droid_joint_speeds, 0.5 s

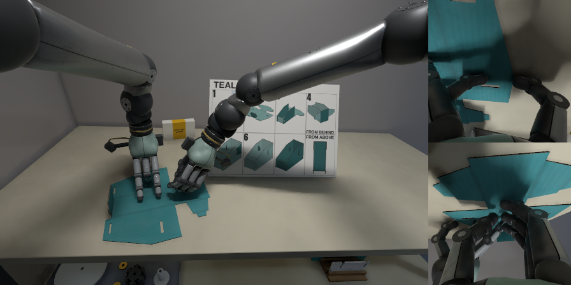R joints 91 15 -118 83 -29 17 -17, 557 94 32, -2 58 -82, -100 -4 0, 3, tips 0 -11 145, 23 9 146, 0 10 147, -23 10 147. L joints 89 14 -116 53 -70 16 -47, 647 174 2, -5 0 -100, 100 2 -5, 36, tips 0 28 129, 23 -102 130, 0 -26 131, -23 -103 129. Torso joints 709. Base. Camera 149 141 409, 81 -28 -52, -30 -95 6

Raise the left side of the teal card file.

[0.00, 0.00, 0.00, 0.00, 0.00, 0.00, 0.00, 0.98, 0.000, 0.000, 0.000, 0.000, 0.000, 0.000, 0.000, 0.000, 0.000, 0.000, 0.000, 0.000, 0.04, 0.04, 0.03, 0.08, -0.03, -0.02, 0.03, 0.72, 0.000, 0.000, 0.000, 0.000, 0.000, 0.000, 0.000, 0.001, -0.002, 0.000, 0.000, 0.000, 0.000, 0.000, 0.000, 0.000]
